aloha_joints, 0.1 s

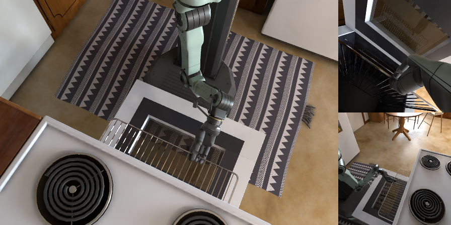R joints -50 1 134 -41 -88 -147, 527 223 609, 99 1 11, 11 0 -99, 0, tips 19 50 148, 27 58 149, 5 54 146, -16 58 145. Torso joints 178. Camera 828 262 1755, -35 -17 -92, -43 90 0
[-0.867, 0.023, 2.332, -0.712, -1.530, -2.572, 0.00, 0.019, 0.050, 0.148, 0.027, 0.058, 0.149, 0.005, 0.054, 0.146, -0.016, 0.058, 0.145, 0.178]

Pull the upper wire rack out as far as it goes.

[-0.889, 0.011, 2.346, -0.726, -1.555, -2.565, 0.00, 0.020, 0.081, 0.134, 0.026, 0.039, 0.139, 0.006, 0.053, 0.145, -0.015, 0.054, 0.142, 0.178]
